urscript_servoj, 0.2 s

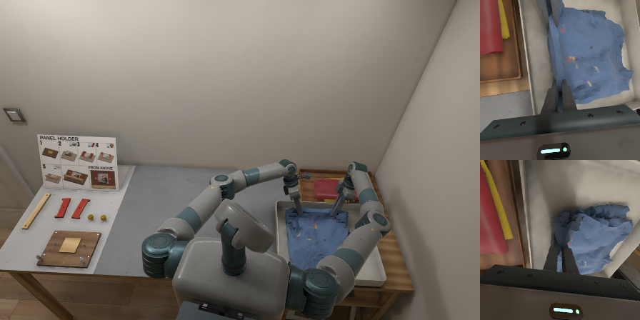R joints 71 33 -70 47 -91 103 -86, 680 -356 68, -34 21 -91, -93 -18 31, 10. L joints 73 -6 -81 48 -85 76 -26, 649 -193 68, -22 -39 -89, -93 -19 31, 11. Torso joints 741. Base. Camera -335 -104 1349, 69 16 -70, 24 -97 2
servoj([1.2377, 0.5765, -1.2227, 0.8184, -1.5951, 1.7930, -1.4946]) # right
rq_move(235) # right
servoj([1.2711, -0.1110, -1.4164, 0.8298, -1.4845, 1.3253, -0.4582]) # left
rq_move(234) # left
set_torso([0.741])
set_base([0.000, 0.000, 0.0000])

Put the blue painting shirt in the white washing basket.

servoj([1.2561, 0.4999, -1.2485, 0.6584, -1.6097, 1.8236, -1.5633]) # right
rq_move(245) # right
servoj([1.2571, -0.1404, -1.3984, 0.7227, -1.4522, 1.3502, -0.5360]) # left
rq_move(245) # left
set_base([0.000, 0.000, -0.0005])
